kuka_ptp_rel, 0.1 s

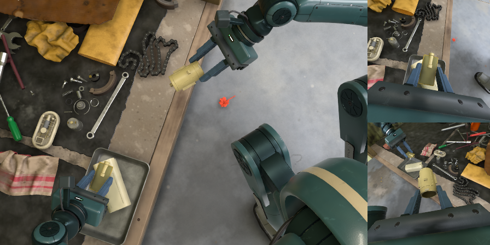R joints 44 4 -67 83 65 -54 148, 405 194 452, -1 76 -65, 100 1 0, 39. L joints -41 66 13 77 124 -51 84, 296 521 342, 42 -46 -78, -73 -69 1, 37. Torso joints 5. Camera 183 346 1148, 18 -9 -98, -45 -89 0

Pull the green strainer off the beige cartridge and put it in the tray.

R: GRIP(29.3)
L: PTP_REL {A1 -0.42, A2 -1.71, A3 0.83, A4 -2.31, A5 0.17, A6 1.05, A7 -0.08}
L: GRIP(0.0)
